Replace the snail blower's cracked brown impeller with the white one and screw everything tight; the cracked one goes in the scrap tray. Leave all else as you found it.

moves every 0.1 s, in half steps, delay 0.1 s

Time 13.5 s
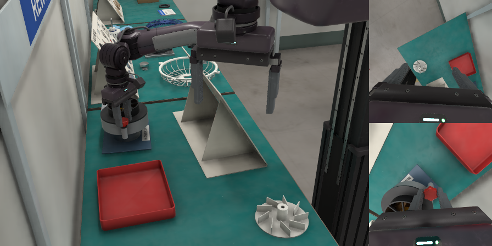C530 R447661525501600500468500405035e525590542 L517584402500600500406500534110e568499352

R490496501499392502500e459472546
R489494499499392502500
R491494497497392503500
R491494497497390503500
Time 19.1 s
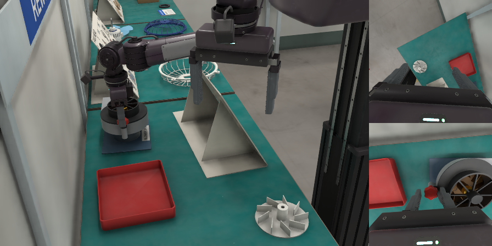C530 R445660525500600500489500599045e534594527 L517584402500600500406500534110e568499352

R501498504500500500500
R503498503500500500460
R502498501500500500460
R502500501500498500460
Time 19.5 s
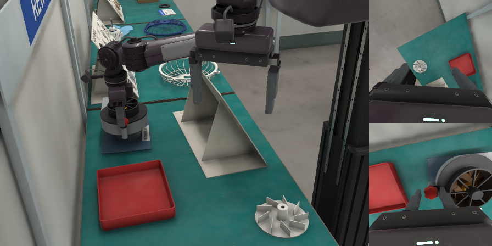C530 R446660525501600500490500600045e534594527 L517584402500600500406500534110e569499352

hold
R501498502501500502461
hold
hold
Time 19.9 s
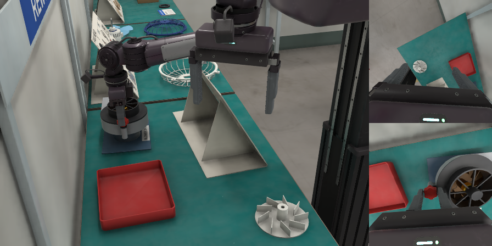C530 R445660525500600500490500599034e534594527 L517584402500600500406500534110e568499352

R502498499500500500500
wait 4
R502498499500456500500
R500498500500412500500
R500498500500398500500
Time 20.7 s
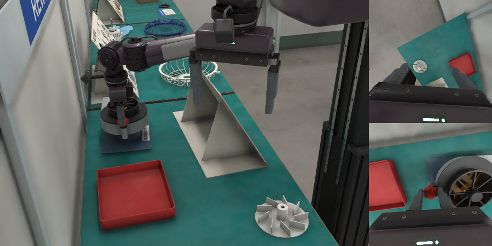C530 R445660525500600500477500597034e535595528 L517584402500600500406500534110e568499352

R500498500500398500500
R500498500498398501500
R500498500498396501500
R500498500498396501500
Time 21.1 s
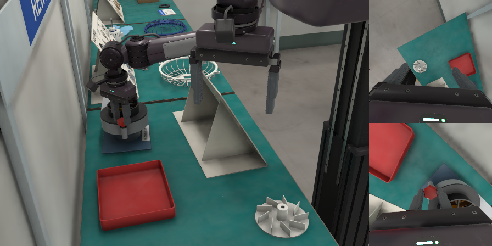C530 R446660525500600500410500544034e536595530 L517584402500600500406500534110e568499352

R498498501500398500500
R498500501500398500500
R498500501500398500500
R496500501500398500500
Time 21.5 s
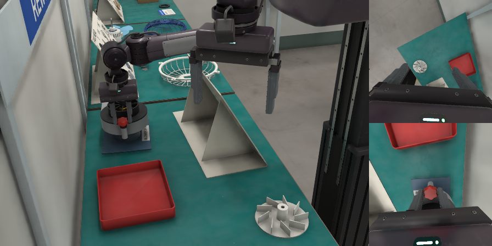C530 R446660525500600500405500467034e534595533 L517584402500600500406500534110e568499352

R496500499500398500500
R496500499500398500500
R496500499500398500500e469488522
R496500499500398500500
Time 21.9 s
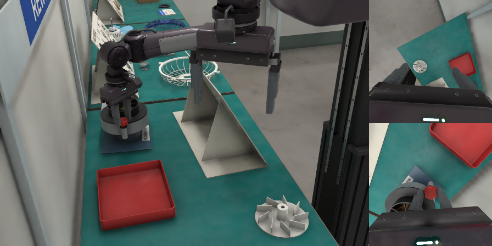C530 R446660525500600500447500415034e532594535 L517584402500600500406500534110e568499352

R496500499498398501500
R497500497499396502500
R497500497499396502500
R496498495499398502500
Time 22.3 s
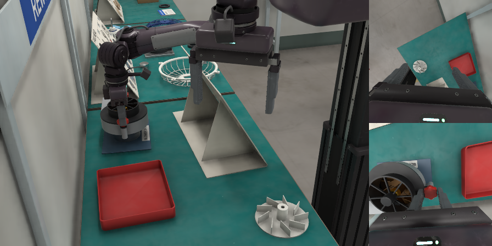C530 R446660525501600501533500406034e524590542 L517584402500600500406500534110e568499352

R494498495496398501500
R496498495496398501500
R496498495498398501500
R496498495498398501500
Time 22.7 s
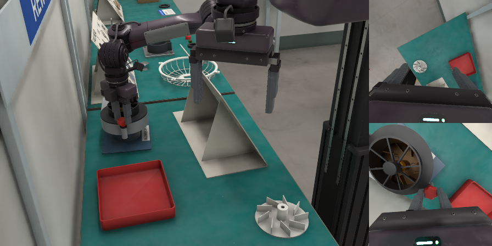C530 R446660525500600501590500456034e518586550 L517584402500600500406500534110e568499352

R496498495498398499500
R498498494498398499500
R498500494498398499500
R498500494498398499500
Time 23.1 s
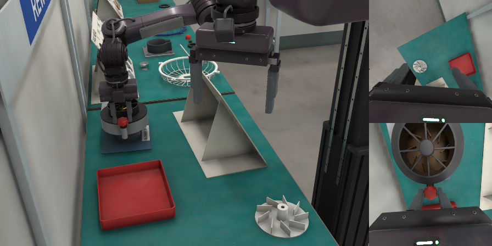C530 R446660525500600501595500532034e514580556 L517584402500600500406500534110e568499352

R499500496498398501500
R499500496500398500500
R501500496500398500500
R501500496498398501500e485484507
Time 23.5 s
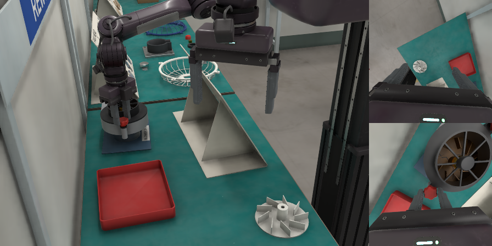C530 R446660525500600500544500590034e509575560 L517584402500600500406500534110e568499352

R501498496498404501514
R501498496498440501512
R501498498498480501500
hold
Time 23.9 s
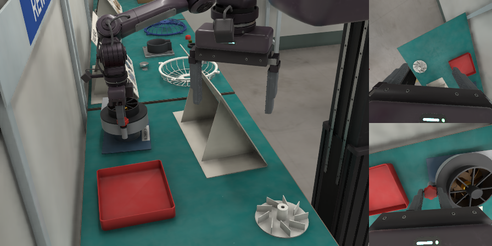C530 R445660525500600501491500600034e508573562 L517584402500600500406500534110e568499352

hold
hold
R502500501500508500500
R502500501500544500500
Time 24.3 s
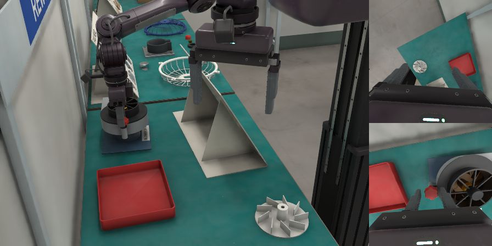C530 R445660525500600500490500600046e508573562 L517584402500600500406500534110e569499352

R502498499500582500500
R502498499500600500500
R502498501500604500500
R503500503500604500500e514522477
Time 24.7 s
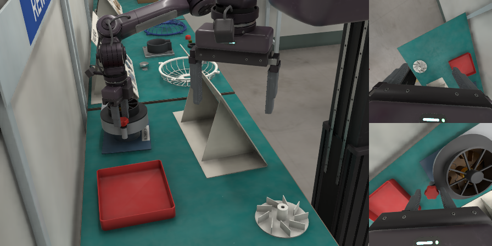C530 R445660525500600500549500587046e511577559 L517584402500600500406500534110e569499352

R501498502500602500500
R504500501502602499500
R504498499502602499500
R502498499500604500500
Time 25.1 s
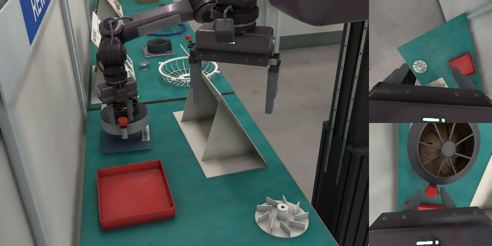C530 R445660525501600500593500536046e514580556 L517584402500600500406500534110e568499352

R502498501500604500500e516522470
R502498501502602499500
R502500499502602499500
R500498500501604502500
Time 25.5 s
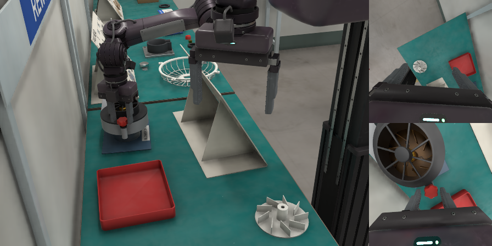C530 R445660525501600500587499451046e519586548 L517584402500600500406500534110e568499352

R502498501501604502500
R504498501500602500500
R504500501500602500500
R502500501502602499500
